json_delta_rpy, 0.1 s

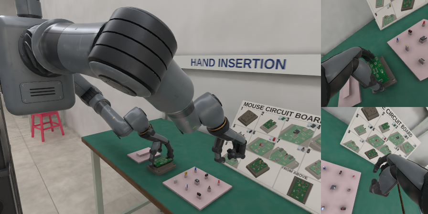R 522 -378 130, 0 0 -100, 98 -20 0, 9, tips 17 28 108, 26 64 109, 6 44 75, -13 40 67. L 448 -104 36, -4 -12 -99, -99 -11 5, 85, tips 17 4 123, 28 -98 125, 6 -97 124, -13 -42 59. Base. Camera -1 -754 460, 55 80 -24, 82 -57 0

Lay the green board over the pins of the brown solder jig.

{"left": {"grip": 0.73}}
